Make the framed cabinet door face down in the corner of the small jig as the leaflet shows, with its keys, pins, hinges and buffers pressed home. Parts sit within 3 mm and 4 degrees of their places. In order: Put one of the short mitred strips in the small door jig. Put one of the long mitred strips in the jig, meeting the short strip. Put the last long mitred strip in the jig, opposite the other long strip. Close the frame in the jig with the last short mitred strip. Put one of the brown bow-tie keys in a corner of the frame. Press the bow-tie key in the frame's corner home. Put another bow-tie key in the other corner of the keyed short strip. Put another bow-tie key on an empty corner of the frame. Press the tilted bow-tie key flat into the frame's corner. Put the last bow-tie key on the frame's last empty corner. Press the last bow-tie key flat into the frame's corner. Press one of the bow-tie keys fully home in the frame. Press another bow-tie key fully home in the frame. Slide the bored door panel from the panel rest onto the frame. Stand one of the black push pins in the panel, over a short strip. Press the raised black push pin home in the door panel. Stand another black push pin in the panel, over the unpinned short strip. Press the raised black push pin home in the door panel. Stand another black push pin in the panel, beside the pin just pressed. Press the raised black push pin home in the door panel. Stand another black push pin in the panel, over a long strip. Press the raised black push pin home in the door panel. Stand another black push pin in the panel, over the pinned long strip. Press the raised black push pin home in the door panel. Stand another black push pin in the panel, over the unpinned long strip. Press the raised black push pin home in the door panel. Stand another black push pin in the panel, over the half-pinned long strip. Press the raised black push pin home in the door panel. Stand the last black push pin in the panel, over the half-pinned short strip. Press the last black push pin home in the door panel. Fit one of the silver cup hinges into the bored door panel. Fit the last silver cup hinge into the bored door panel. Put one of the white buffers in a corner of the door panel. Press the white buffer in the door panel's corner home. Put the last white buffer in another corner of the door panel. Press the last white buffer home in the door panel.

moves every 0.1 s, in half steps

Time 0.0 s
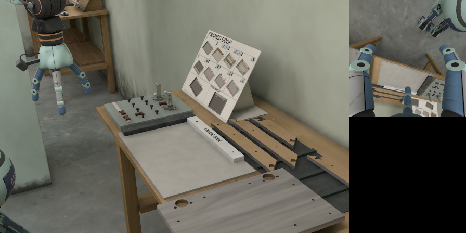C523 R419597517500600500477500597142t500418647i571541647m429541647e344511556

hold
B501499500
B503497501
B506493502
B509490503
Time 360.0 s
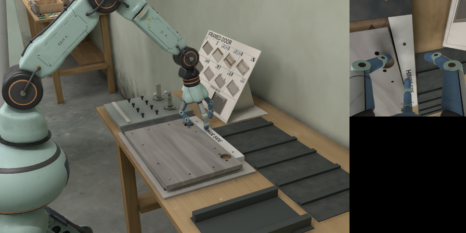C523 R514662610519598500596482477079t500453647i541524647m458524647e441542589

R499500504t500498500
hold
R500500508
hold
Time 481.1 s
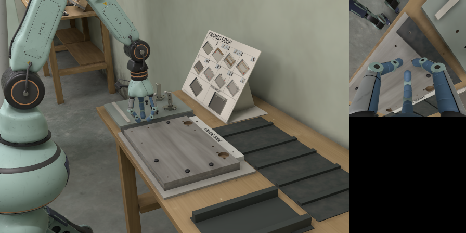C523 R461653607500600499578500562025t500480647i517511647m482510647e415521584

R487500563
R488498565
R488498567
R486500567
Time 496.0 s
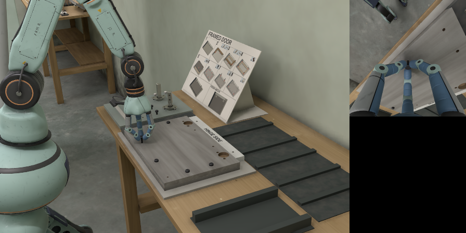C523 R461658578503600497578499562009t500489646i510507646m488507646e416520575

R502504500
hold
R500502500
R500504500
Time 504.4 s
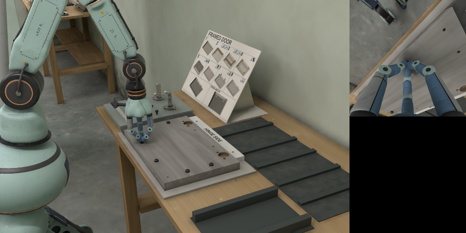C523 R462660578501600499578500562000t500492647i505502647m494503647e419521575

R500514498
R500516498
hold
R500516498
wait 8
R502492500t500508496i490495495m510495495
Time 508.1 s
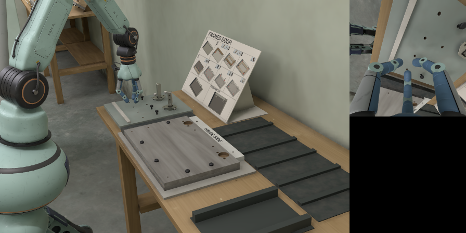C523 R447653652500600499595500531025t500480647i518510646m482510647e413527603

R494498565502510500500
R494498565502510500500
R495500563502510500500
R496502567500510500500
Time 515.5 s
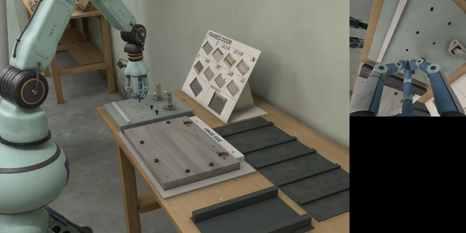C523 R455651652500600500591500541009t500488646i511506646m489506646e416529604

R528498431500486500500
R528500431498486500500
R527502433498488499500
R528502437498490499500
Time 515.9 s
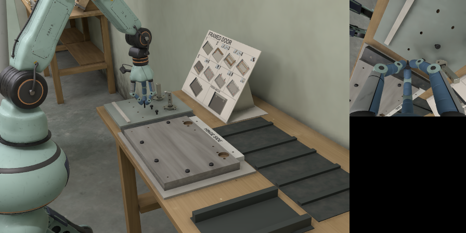C523 R461651637500600500587500550009t500488646i511506646m489506646e417526597

R528498441500490500500i491495495m510496495
R531498443500492500500
R533496444
R538496447498496500500
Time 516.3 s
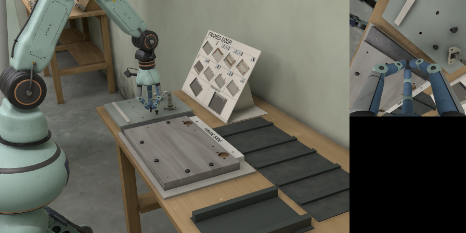C523 R468650625500600500584500554009t500488646i512506646m489506646e418525591

R541498448
R543500450500496498500
R547502451500496498500
R547502451
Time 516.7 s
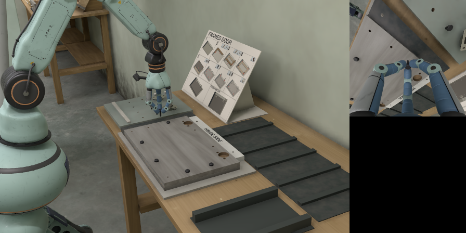C523 R477650615500600500583500556009t500488646i512506646m489506646e422526587

R547502451498496500500
R550500452
R549500450500496498500
R550502452500496498500
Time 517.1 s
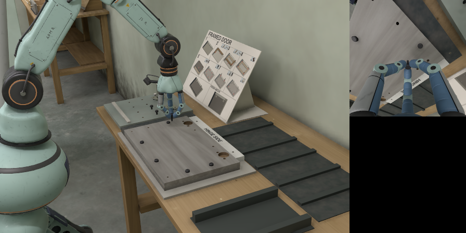C523 R489650603500600500581500559009t500488646i512506646m489506646e427528584

R552502454500496500500
R550502454500496500500
R548500455500496498500
R545500451
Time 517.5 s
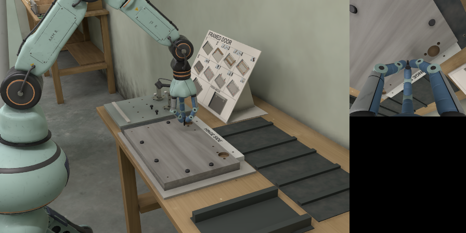C523 R500651593500600500579500561009t500488646i512506646m489506646e433532581

R545502448498498499500
R547502443498498500500
R550502438
R551502433
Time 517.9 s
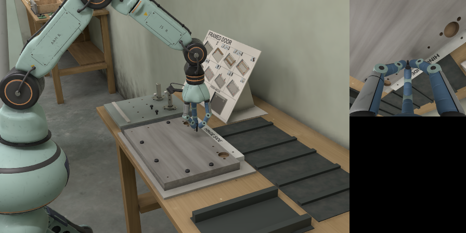C523 R511651580500600500578501562009t500488646i512506646m489506646e440537576

R551500431t500506497i490496494
R546500439
R539502451
R527502466
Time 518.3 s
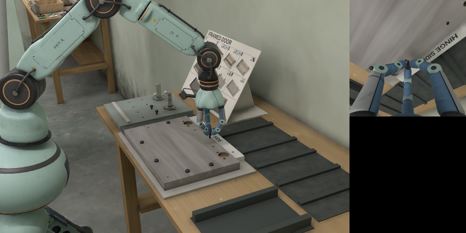C523 R520651568500600500578500562009t500488646i512506646m489506646e446542570

R514504482
R508514492
R504522499
R500516500
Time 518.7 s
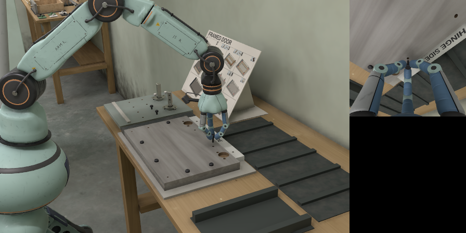C523 R522654566500600499578500562009t500488646i512506646m489506646e448545569

hold
R500500500
hold
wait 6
R500502500500500498500i490496495m510495494
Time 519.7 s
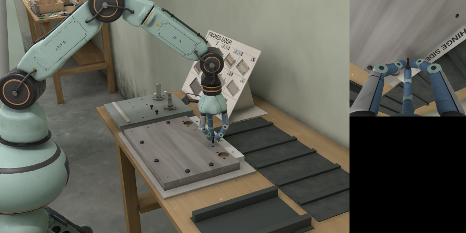C523 R522655566500600499578500562009t500488646i512506646m489506646e448545569

R498504500
R498506500501500496500
R498506500
R498506500500500498500
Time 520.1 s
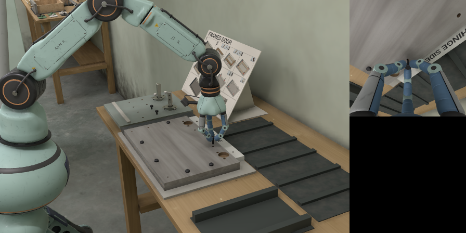C523 R521656566502600500578498562009t500488646i511506646m489506646e448544569

hold
R500502500
R500502500500500498500
hold
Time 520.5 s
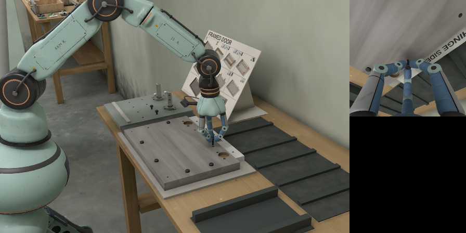C523 R521656566503600499578498562009t500488646i511506646m489506646e448544569

hold
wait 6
R500502498
hold
R500502498
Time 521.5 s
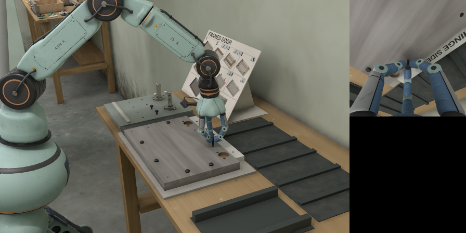C523 R521657566504600499578498562009t500488646i511506646m489506646e448544569

R500502500
hold
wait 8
R502502500
hold
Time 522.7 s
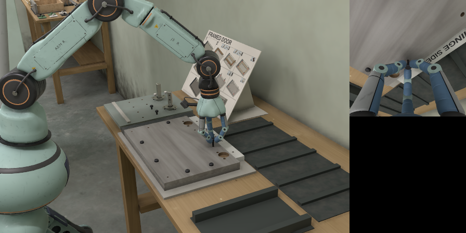C523 R521657566504600499578498562009t500488646i511506646m489506646e448545569

R500502500
R500502500
R500504500
R500506500
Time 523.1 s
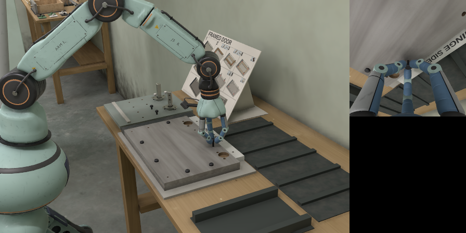C523 R521658566504600499578498562009t500488646i511506646m489506646e448545569

Ri491496496
R500504500
R500504500
R500504500
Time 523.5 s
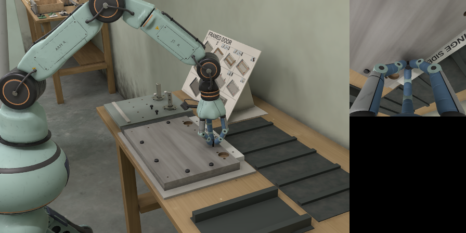C523 R521659566504600499578498562009t500488646i512506646m489506646e448545569

hold
R500502500
hold
R500502500
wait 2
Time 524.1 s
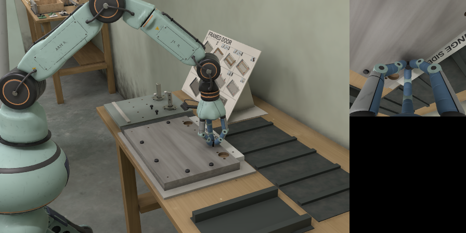C523 R521659566504600499578498562009t500488646i512506646m489506646e449546569

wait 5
Rt500505498i492496496m508496496
Rt500502499i496498498m504498498
Rt500499500i501500500m499500500
Rt500497500i502502500m498501500
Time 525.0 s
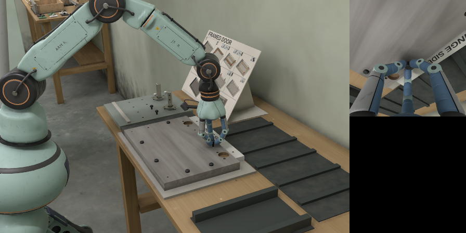C523 R521659566504600499578498562011t500487646i512507646m488507646e449546569

Rt500495500i504503500m496502500
hold
Ri502501500m497502500
Rt500498500
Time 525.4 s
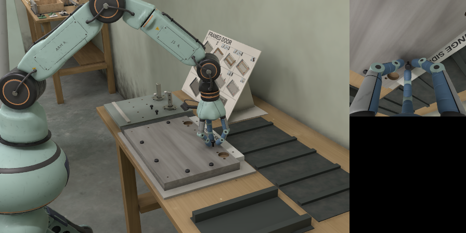C523 R521659566504600499578498562020t500482646i516509646m484509646e449546569

hold
R500498500i501500500
R500494500
R500492500500500502500
R502492500
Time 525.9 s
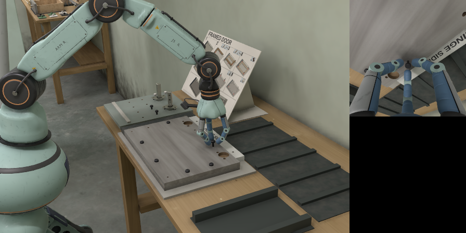C523 R521658566503600499578498562021t500481646i517509646m484509646e448545569

R502490500500500502500
R500490500500500502500
R500490500501500504500
R500492502
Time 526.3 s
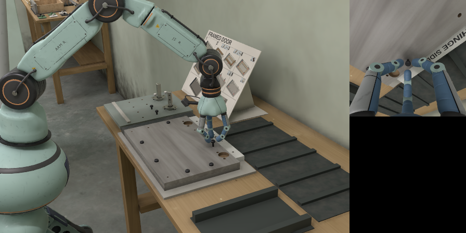C523 R521656566501600500578499562021t500481646i517509646m484509646e448545569

R500496502
R500496500
hold
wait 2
Rt500504500i496498500m504498500
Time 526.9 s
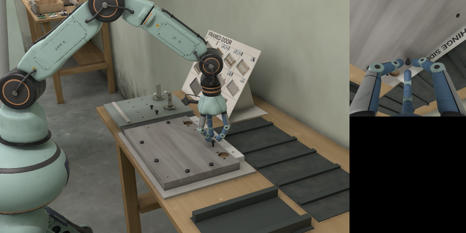C523 R521655566501600500578500562021t500481646i517509646m484509646e448545569

hold
Rt500504500i496498500m504498500
Rt500504500i496498500m504498500
Rt500504500i496498500m504498500
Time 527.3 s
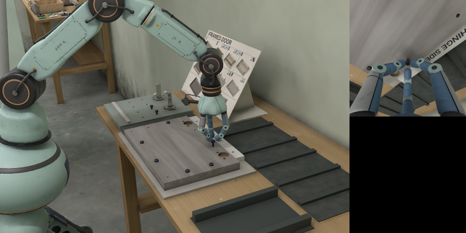C523 R521655566501600500578500562012t500486646i512507646m488507646e448545569

Rt500504500i496498500m504498500
Rt500504500i496498500m504497500
Rt500504500i496498500m504497500
Rt500504500i496498500m504497500
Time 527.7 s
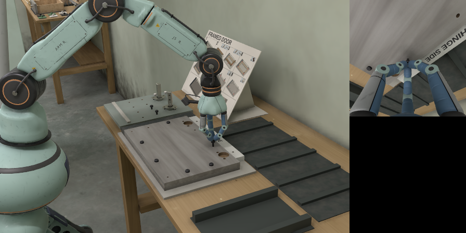C523 R521655566501600500578500562002t500491646i508504647m493504647e448545569

Rt500504500i495498500m504498500
Rt500503499i496498498m505497498
Rt500507496i491495494m510494494
Rt500510495i488493492m513493492
hold
Rt500509496m512493493
hold
Ri489493494
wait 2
R500502500
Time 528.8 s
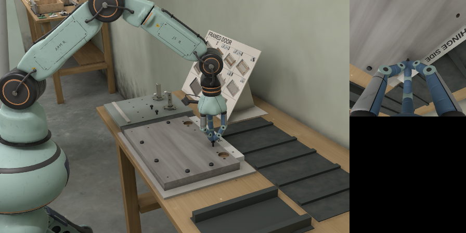C523 R521655566501600500578500562000t500493647i506504647m494504647e448545569

R500504500
R500504500
R500506500
R500508500t500506497i492495495m509495495
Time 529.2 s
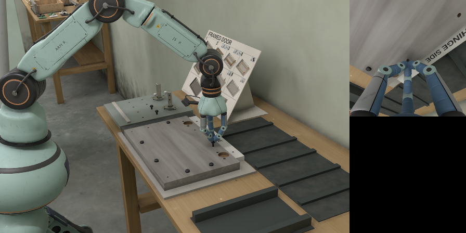C523 R522656566501600500578499562000t500493647i506503647m494503647e448545569

R498510500
R498512500
R500514500
R500514500
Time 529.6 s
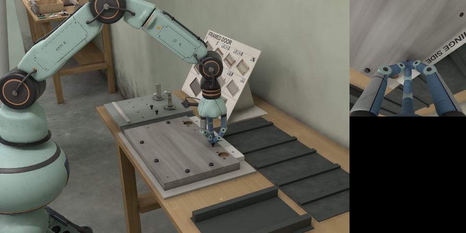C523 R522658566501600500578499562000t500493647i506504647m494504648e449546569

R500512500
R498512500
R500500500
hold
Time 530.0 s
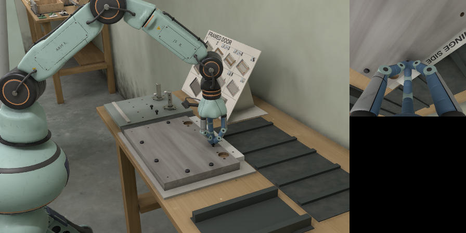C523 R522658566501600500578500562000t500493647i506504647m494504648e449546569

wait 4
R500502500
R500508500
R498512500
R498516500
R498518500
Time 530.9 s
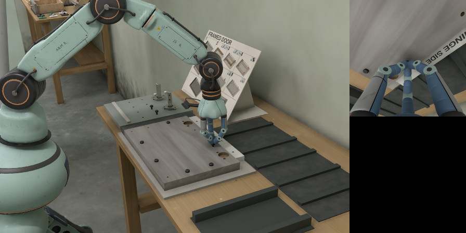C523 R522658566501600500578499562000t500493647i506503647m494503648e449547569

R498518499
R498520499
hold
R498518500
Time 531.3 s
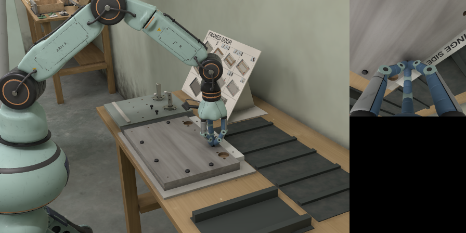C523 R522659566501600500578499562000t500493647i507503647m494503648e450547569

R498518500
R498518499
R498518499
R498520499
R498522500
hold
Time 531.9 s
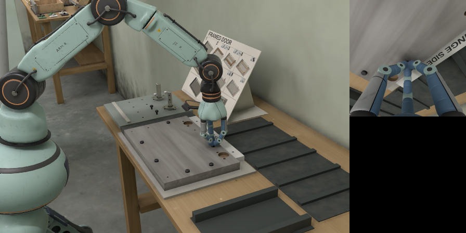C523 R522660566502600500578499562000t500493647i507503647m494503648e450547569

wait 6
R500494500t500506497i492496496m509495495
R498488500t500500498i498499498m503499497
R495482505t500491499i506504499m494504498
R487478516500504500500t500487500i511506500m489506499
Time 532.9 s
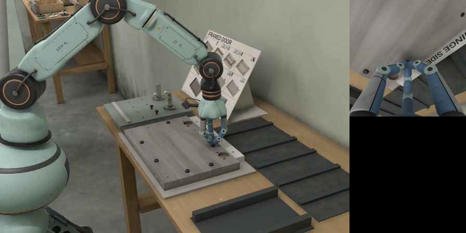C523 R521658567501600500578500562002t500491646i508504646m493504646e449546569

R477478531500506500500m489506500
R464484546500506502500i507504501
R455490559500506502500
R449494567500506500500
